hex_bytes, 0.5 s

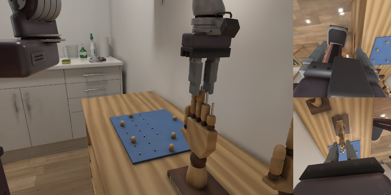R 127 121 438, -1 100 1, -95 -1 -32, 27. L -470 118 867, 0 100 0, 100 0 8, 94. Base. Camera 394, 0 31 95, 100 0 0

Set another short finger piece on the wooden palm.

53675E75C807807803B79800800800800800800000800800800
